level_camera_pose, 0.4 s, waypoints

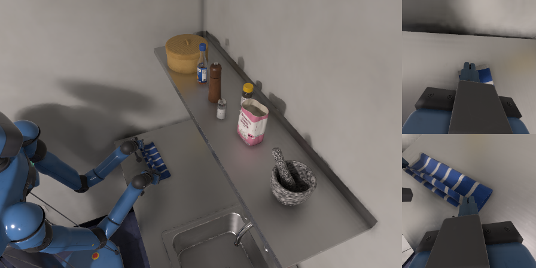R -248 1366 1001, 26 66 71, 94 1 -35, 2. L -377 1366 1235, 12 66 75, 97 -23 4, 2. Camera 1401, 0 72 69, 100 0 0
R438842500526566571594501465002 L406842559512566575597477504002

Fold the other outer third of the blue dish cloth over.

R437843500526566571594501465006 L405843559512566575597477504004
